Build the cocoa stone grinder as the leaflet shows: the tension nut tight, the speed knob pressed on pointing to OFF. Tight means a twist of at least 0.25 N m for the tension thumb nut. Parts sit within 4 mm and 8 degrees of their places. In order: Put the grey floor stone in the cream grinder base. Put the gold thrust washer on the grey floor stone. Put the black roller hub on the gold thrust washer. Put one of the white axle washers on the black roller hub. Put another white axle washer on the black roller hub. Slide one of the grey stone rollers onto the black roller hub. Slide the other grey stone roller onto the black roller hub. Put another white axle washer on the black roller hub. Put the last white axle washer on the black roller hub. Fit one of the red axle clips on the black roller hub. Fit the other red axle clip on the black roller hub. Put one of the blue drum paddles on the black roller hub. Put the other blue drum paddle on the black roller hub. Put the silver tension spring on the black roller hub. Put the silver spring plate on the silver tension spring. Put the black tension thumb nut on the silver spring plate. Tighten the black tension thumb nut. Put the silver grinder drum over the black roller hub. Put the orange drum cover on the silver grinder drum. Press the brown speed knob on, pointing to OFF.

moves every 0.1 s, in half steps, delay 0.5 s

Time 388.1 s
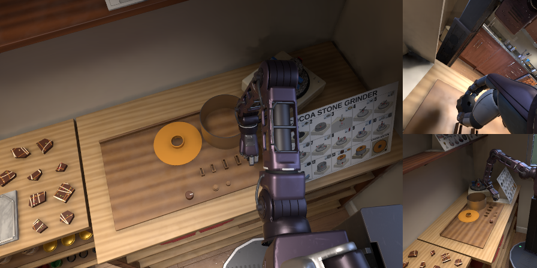C562 R525761366500600500502500400033t513516604i520561605m505562605r491535547l482535543e535656368

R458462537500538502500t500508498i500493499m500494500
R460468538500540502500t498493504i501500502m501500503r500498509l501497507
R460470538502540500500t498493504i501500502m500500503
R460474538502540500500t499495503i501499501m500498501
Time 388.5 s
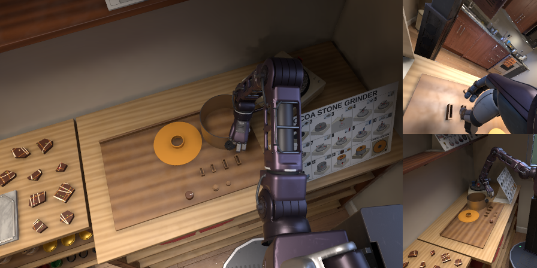C562 R518754373500600501477501403019t514524603i519556605m504557604r491536547l482535543e537652367

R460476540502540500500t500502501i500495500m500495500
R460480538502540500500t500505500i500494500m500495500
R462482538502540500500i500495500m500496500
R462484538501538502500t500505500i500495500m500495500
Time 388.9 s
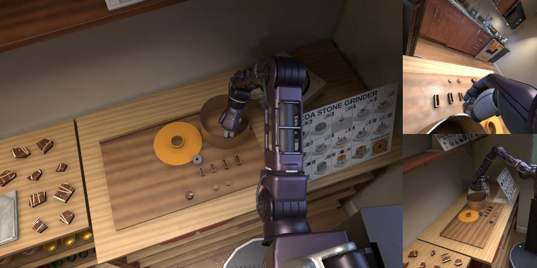C562 R509745382499600501448500415005t513532603i519550605m505551604r492534551l482534546e537650366

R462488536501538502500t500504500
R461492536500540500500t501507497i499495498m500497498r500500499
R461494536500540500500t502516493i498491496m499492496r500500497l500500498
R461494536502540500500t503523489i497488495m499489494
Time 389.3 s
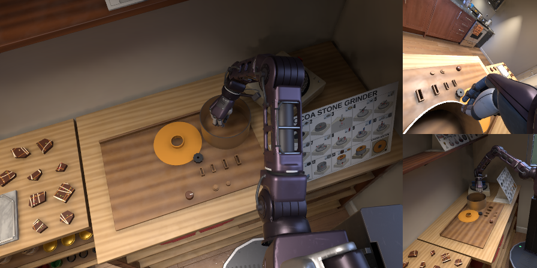C562 R502741389500600501428501430003t513531605i520547606m505547605r491534556l482532550e536649365

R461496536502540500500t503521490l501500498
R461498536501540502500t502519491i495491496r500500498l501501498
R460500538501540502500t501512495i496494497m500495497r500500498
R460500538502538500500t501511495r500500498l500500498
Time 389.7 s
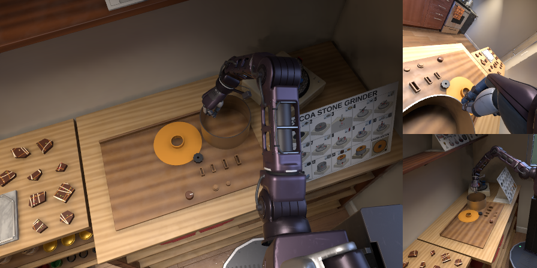C562 R493739398500600502410501456000t513536604i520542605m505543605r491534555l482532550e535650366

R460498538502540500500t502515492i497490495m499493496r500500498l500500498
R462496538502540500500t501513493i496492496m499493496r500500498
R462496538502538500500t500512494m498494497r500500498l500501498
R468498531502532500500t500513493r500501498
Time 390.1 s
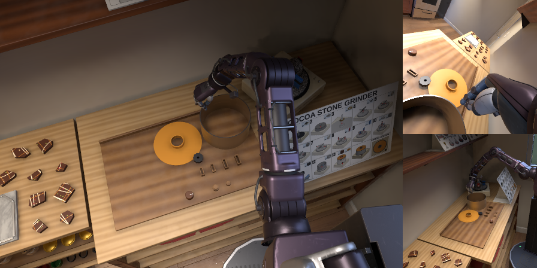C562 R485738406500600502402500483000t513542602i520540605m505539603r492534552l483533547e531651366

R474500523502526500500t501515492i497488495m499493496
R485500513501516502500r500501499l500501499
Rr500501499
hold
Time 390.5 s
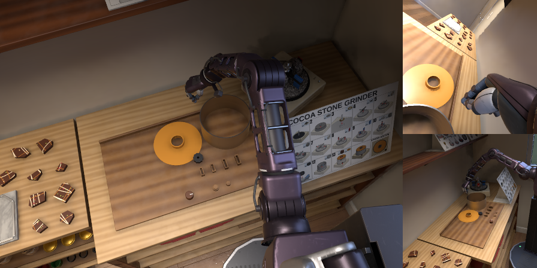C562 R478738413501600502400500507000t515542602i520543606m506540604r492534550l482533545e526653367

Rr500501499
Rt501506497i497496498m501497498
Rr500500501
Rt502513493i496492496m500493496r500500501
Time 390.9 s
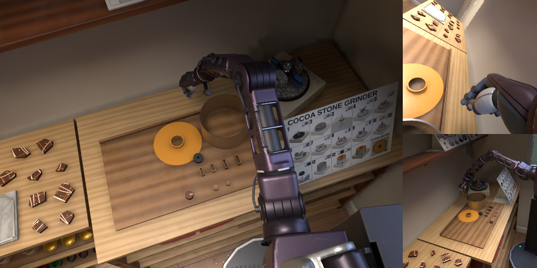C562 R472738418500600503403500526000t513544601i521539604m504539603r492535548l482534543e521654367

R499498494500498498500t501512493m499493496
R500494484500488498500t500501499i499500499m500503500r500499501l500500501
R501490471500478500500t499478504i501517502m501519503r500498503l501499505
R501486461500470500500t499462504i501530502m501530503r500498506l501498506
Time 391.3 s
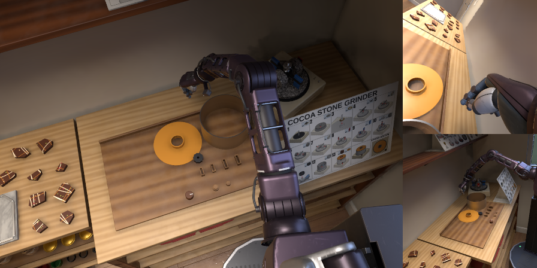C562 R472738418500600503403499526000t513544601i521540605m505539603r492536547l482535543e522654367

R503484455498464500500i500527501m501529503
R501482453498462500500t499473501i499518499m500520500r500500504l500499503
R499484452498460500500i498509498m499510499r500500502
R499488452498460500500i499505499
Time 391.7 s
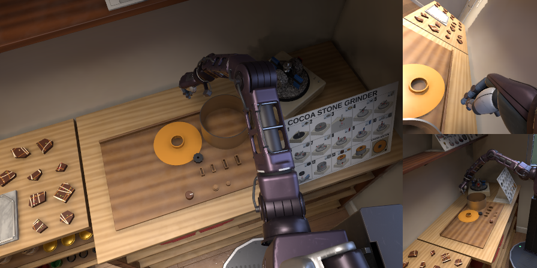C562 R472738417501600503402500521000t514545601i521541605m505539603r492535549l482535544e522654366

R501492453498462500500
R502500451498462500500
R502510451500462500500
R501526453500460500500
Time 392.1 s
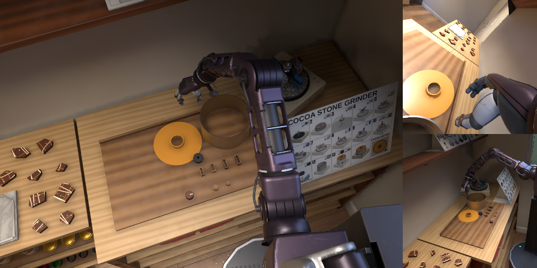C562 R473735408500600502400500496050t513508605i521570606m506570605r492534555l482533550e524651365

R501542453498460500500
R501560455499462498500
R501574453499462498500
R502582451498462500500
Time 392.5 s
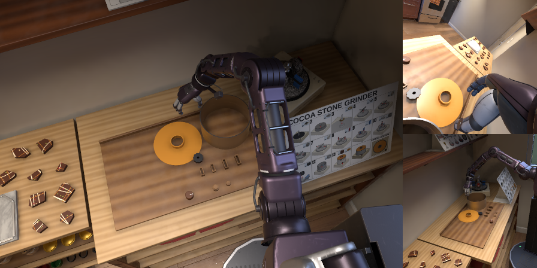C562 R473733400500600502404500472056t512505605i520574605m505573605r492534555l482533550e525649365

R502582451498462500500
R502580451500462500500
R499576452500462500500
R500566459500466500500
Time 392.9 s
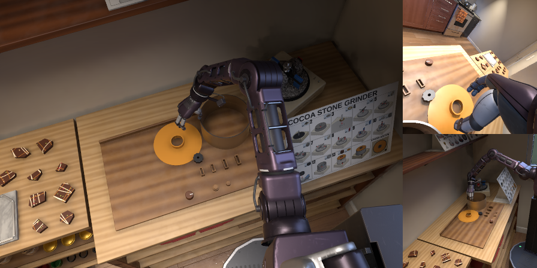C562 R473744390500600501417501444056t512505605i520574605m505573605r492534555l482533550e525654367

R501552469500476500500
R502528482500486500500
R500510490
hold
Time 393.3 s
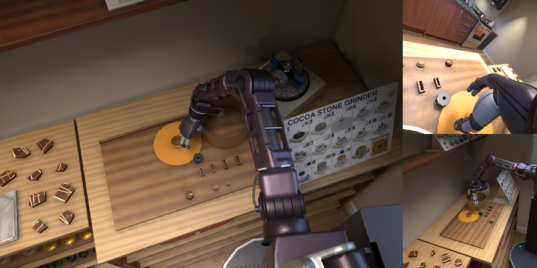C562 R474761380500600500436500423056t512505605i520574605m505573605r492534555l482533550e522666371

hold
hold
R510522486
R520546478
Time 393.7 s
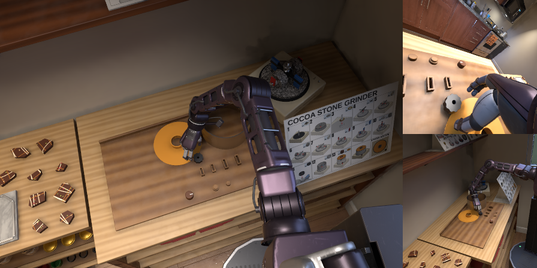C562 R474770375500600500448500415056t512505605i520574605m505573605r492534555l482533550e521677372

R517552481
R506540491500502500500
R501522496
R500508498
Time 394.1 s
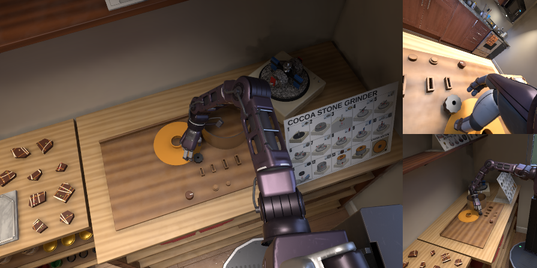C562 R474770374500600500448500414056t512505605i520574605m505573605r492534555l482533550e521677372

hold
hold
Rt500504500i500494500m500495500
hold
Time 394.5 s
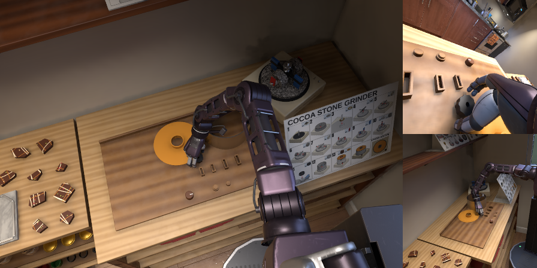C562 R476779372500600500448500415056t512505605i520574605m505573605r492534555l482533550e522683373

Rt500504500i500494500m500495500
Rt500504500i500495500m500495500
Ri500495500m500495500
Rt500504500i500495500m500495500
Rt500504500i500495500m500495500
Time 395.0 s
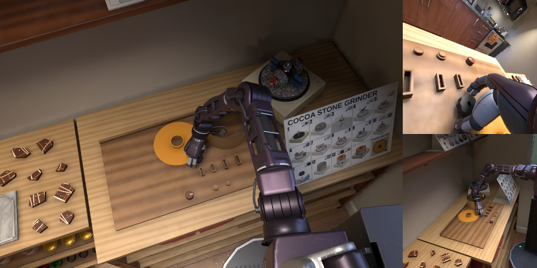C562 R477780372500600500448500415055t512505605i520573605m505573605r492534555l482533550e522684373

Rt500504500i500495500m500495500
Rt500505500i500495500m500495500
Rt500501500i499500500m501500500
Rt501510498i499497499m500497499r500500499l500500499
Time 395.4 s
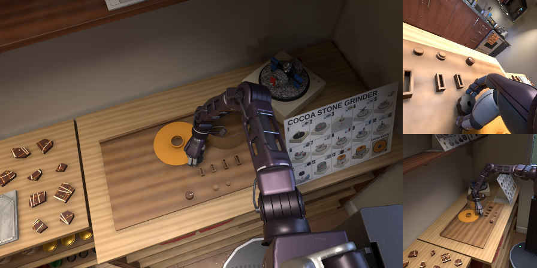C562 R477780372500600500448500415043t513510605i520565605m505566605r492534555l482533550e522684373

Rt502519496i499493498m500493497r500500498l500500498
Rt502524494i499489497m499490496r500500497l501500498
Rt501522495l501500498
R500496498t500516497i499491498m500492498r500500498l501500498
R499480498r500500498
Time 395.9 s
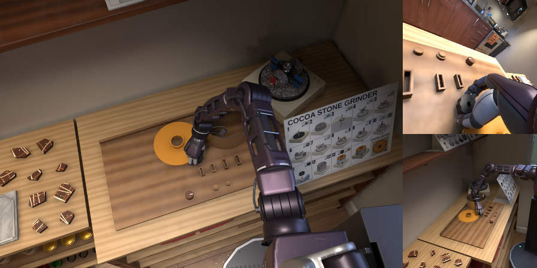C562 R476780372500600500448500415036t512512605i520560605m505561605r492534555l482533550e522684373

R499462498t501516497r500500498l500500498
R499452498r500500498l500500498
R501454496
R500470498r500500498l500501498
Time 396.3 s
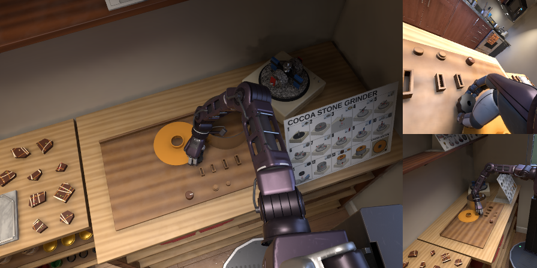C562 R477780372500600500448500415033t513515604i520561605m505561605r492534553l483533548e522684373

R500486498
hold
Rr499501499l500501499
hold
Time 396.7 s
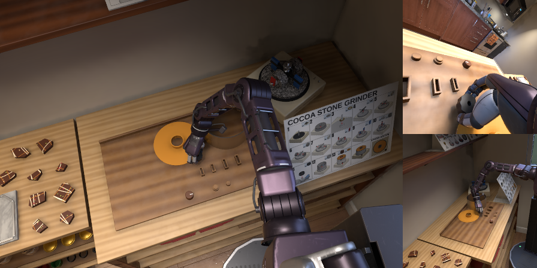C562 R476775372500600500448500415033t512515604i520560605m505561605r492533551l483533546e521678373

R499490506500506500500
R495476519500516500500
R494460532500526500500r500501499l500501499
R492452541500534500500
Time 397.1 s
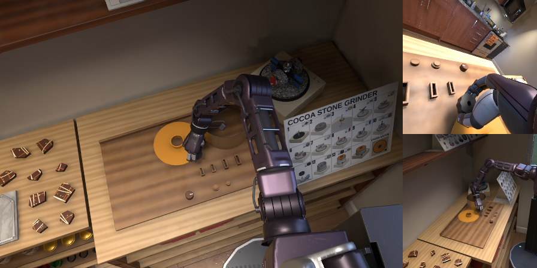C562 R476770371500600500448500415033t512515604i520560605m505561605r492533548l482534544e521674372

R489446547500538500500
R491444547500540500500
R491444547500540500500
R489444547500540500500
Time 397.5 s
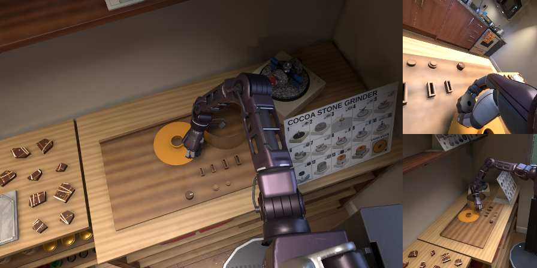C562 R476768373500600500444500417033t512515604i520560605m505561605r491534548l482534543e521672372

R489450545500536500500
R489458538500530500500
R492472527500520500500
R495486511500510500500
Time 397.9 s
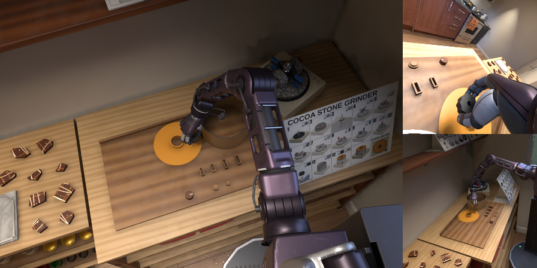C562 R474756384500600499422500437033t512515604i520560605m505561605r491535547l482535542e522664370

hold
hold
hold
hold
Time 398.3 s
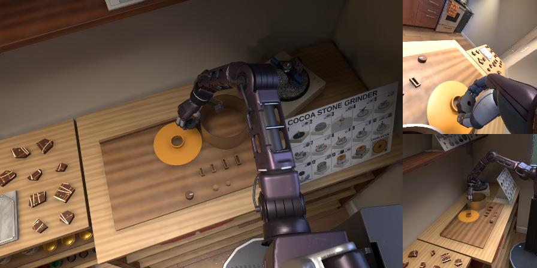C562 R472747393500600499409500458033t512515604i520560605m505561605r491535547l482535542e523658369

R500494498
R500482498e500486502
R501464496e500468502
R501450496e500456500
R501446496e500454498
R499450498e498458500
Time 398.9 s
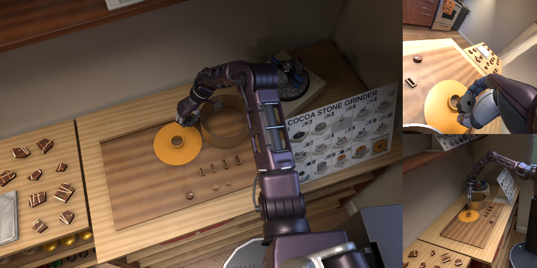C562 R471746394500600499408500460033t512515604i520560605m505561605r491535547l482535542e523658368

R499456498e498462501
R500460498e500464502
R500468498e499470504
Re499484506
